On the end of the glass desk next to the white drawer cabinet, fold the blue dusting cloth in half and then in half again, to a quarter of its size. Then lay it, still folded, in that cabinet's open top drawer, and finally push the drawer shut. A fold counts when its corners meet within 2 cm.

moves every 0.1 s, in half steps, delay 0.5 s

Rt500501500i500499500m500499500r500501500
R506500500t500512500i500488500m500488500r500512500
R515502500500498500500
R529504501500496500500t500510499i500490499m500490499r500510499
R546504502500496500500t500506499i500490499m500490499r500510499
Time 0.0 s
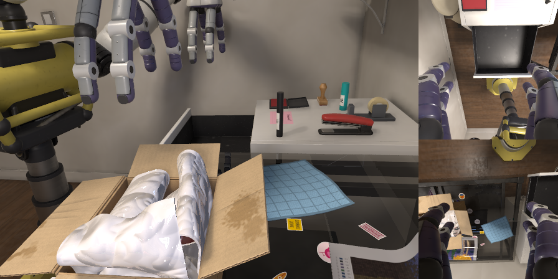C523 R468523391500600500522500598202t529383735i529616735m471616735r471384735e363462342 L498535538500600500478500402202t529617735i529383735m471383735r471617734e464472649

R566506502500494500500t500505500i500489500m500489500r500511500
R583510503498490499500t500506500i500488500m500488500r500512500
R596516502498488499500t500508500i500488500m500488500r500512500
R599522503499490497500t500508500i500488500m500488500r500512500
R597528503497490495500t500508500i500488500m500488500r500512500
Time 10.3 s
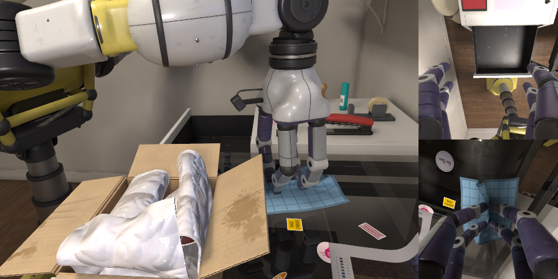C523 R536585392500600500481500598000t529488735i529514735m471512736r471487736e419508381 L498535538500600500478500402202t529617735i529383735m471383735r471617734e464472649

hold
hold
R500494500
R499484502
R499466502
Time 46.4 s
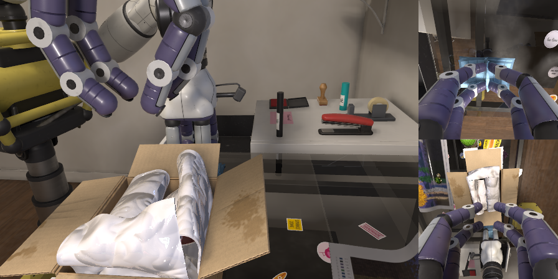C523 R479518339500600500402500518028t530473735i529527734m471527734r471473735e368475335 L488585404500600499487499401000t529510735i529484735m471485734r471511735e472484521

Le527558502
Le523554501
R500500500 Le520554498
L498502499e517558493
Le514554496
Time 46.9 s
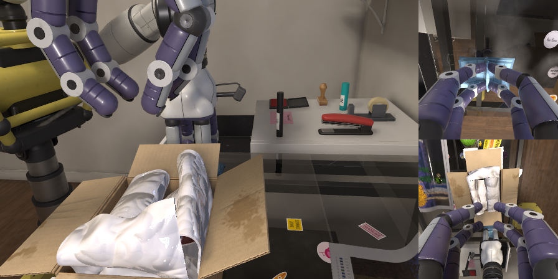C523 R479518339500600500402500518028t530473735i529527734m471527734r471473735e368475335 L488584404500600499487499401000t530510735i529484735m471485735r471511735e479494523

L500498500e508538494
L499490502
L497474501
L500450500
L500430506
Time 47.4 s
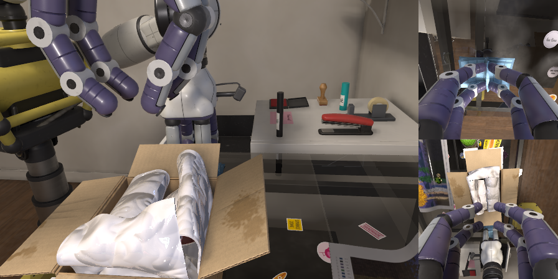C523 R479518338500600500402500518028t530473735i529527734m471527734r471473735e368475335 L488584404500600499487499401000t530510735i529484735m471485735r471511735e484509523

L501424517
L508434536504502499500
L515450561510502501500
L518466583513504500500
L518482598515504500500e521480561
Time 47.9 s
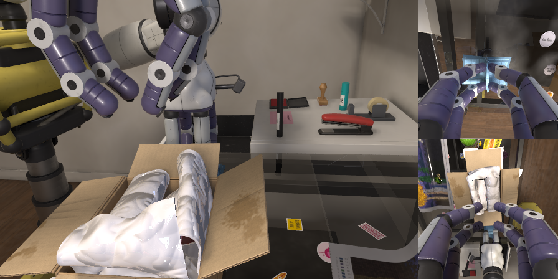C523 R479519338500600500402500518028t530473735i529527734m471527734r471473735e368475335 L488576405500600499487499401000t530510735i529484735m471485735r471511735e483506523

L519498602517504499500e517474560
L520506596521506500500e512482543
L512520562525504499500
L503536511530500499500
L494546473530500497500
